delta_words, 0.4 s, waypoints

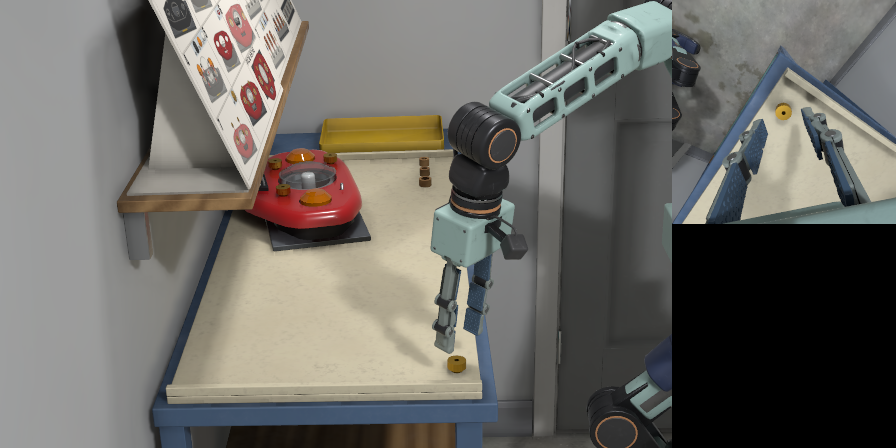R 127 728 1312, -10 99 10, -69 0 -73, 50. Base. Camera 809, -2 40 92, 100 5 0

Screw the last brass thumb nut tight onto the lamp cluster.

R left 3 down 44 away 3 tipaway 0 B500500500
